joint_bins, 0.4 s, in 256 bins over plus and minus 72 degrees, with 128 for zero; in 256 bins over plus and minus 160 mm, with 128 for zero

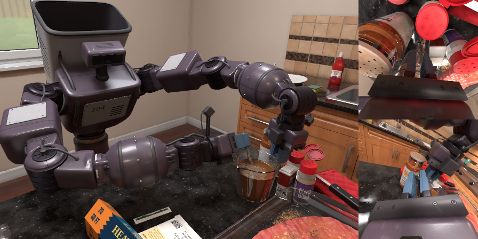R joints 104 39 -63 80 -24 12 -111, 811 143 1057, 28 96 3, 79 -25 57, 11. L joints 133 41 -112 34 -53 93 92, 891 207 1018, -13 0 -99, 96 -26 -12, 13. Torso joints 109. Camera 1211 -443 1397, -70 60 -38, 65 76 2

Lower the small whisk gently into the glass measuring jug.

127 128 128 130 127 124 127 76 128 128 128 128 128 128 128 27 128
